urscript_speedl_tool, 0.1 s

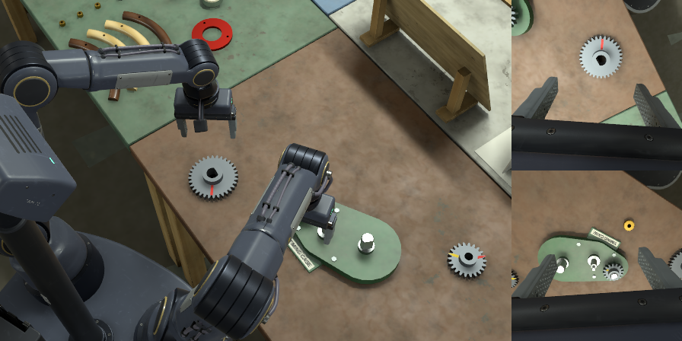R 39 1318 672, 0 100 0, -93 0 37, 98. L -147 1327 908, 1 100 0, -100 1 6, 92. Camera 1569, -3 85 52, 100 4 0

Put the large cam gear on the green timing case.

speedl(in_tool([-0.073, 0.101, 0.010, -0.02, 0.02, -0.46]), a=5) # right
rq_move(28) # right
speedl(in_tool([-0.057, 0.181, -0.008, 0.03, 0.00, 0.15]), a=5) # left
rq_move(30) # left
